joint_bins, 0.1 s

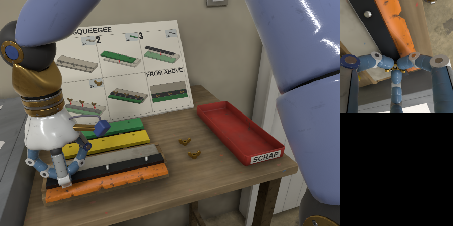R joints 20 38 49 109 -38 50 -62, 478 133 51, 0 0 -100, -35 94 0, 9, tips 0 -13 131, 10 4 131, -12 7 132. Torso joints 530. Base. Camera 57 170 381, 74 -49 -46, -57 -82 -2

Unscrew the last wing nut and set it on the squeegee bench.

134 132 137 130 120 130 92 0 128 128 128 128 128 128 128 128 128 128 128 128 128
